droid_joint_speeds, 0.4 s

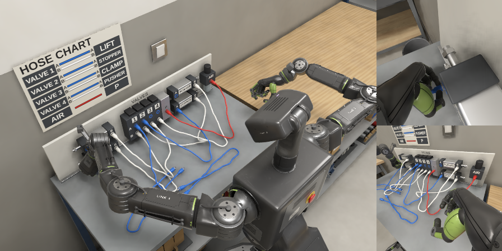R joints 75 99 -69 109 137 -60 0, 365 -339 182, -18 65 -74, 96 26 0, 14, tips 17 27 106, 17 68 108, 6 43 74, -10 40 66, -21 39 60. L joints 93 37 -104 57 79 -68 124, 680 334 47, 38 -40 -83, -4 -91 42, 2, tips 15 -34 106, 19 -58 109, 6 -45 63, -10 -44 55, -22 -42 51. Torso joints 377. Base. Camera -285 616 1147, 55 -46 -70, -67 -74 -4

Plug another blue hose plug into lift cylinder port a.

[0.00, 0.01, 0.00, 0.01, 0.00, 0.00, 0.00, 0.85, 0.000, 0.000, 0.000, 0.000, 0.000, 0.000, 0.000, 0.000, 0.000, 0.000, 0.000, 0.000, 0.000, 0.000, 0.000, 0.00, 0.11, -0.03, 0.23, -0.14, 0.09, 0.25, 1.00, 0.004, -0.002, 0.001, 0.000, 0.000, 0.000, 0.000, 0.000, 0.000, 0.000, 0.000, 0.000, 0.000, 0.000, 0.000, 0.000, 0.001, 0.000, -0.002]
